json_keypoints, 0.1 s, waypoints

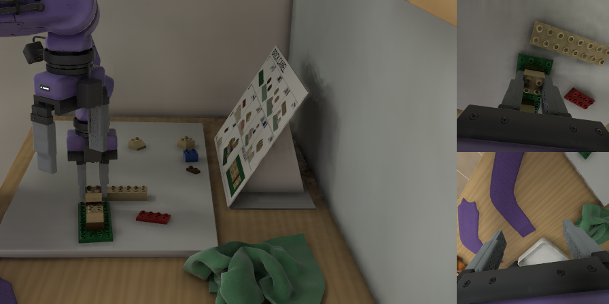R 454 -318 281, 0 0 -100, 56 83 0, 94. L 432 21 65, 0 0 -100, 99 16 0, 30. Base. Camera 617 -1268 662, 6 93 -37, 100 -5 5
{"right": {"points": [453.4, -318.3, 401.3, 421.7, -365.4, 281.2, 486.0, -271.3, 281.4]}, "left": {"points": [432.2, 21.3, 185.2, 457.0, 25.2, 65.1, 407.1, 17.1, 65.2]}, "base": [0.0, 0.0, 0.000]}

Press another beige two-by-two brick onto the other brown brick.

{"right": {"points": [454.8, -317.7, 401.4, 422.5, -364.6, 281.4, 486.5, -270.2, 281.5]}, "left": {"points": [432.0, 22.1, 181.0, 451.9, 25.0, 61.0, 411.8, 19.0, 61.1]}, "base": [-0.1, 0.0, 0.000]}
